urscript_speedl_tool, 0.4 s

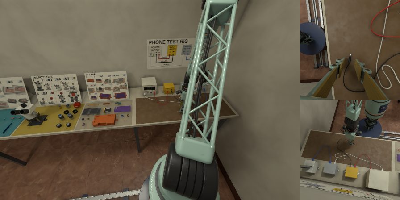R 301 780 692, 0 100 0, 11 0 99, 42. Base. Camera 831, 0 69 72, 100 0 0

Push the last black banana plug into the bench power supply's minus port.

speedl(in_tool([0.001, -0.002, 0.052, 0.00, 0.00, 0.05]), a=5)
rq_move(227)
set_base([0.000, 0.000, 0.000])
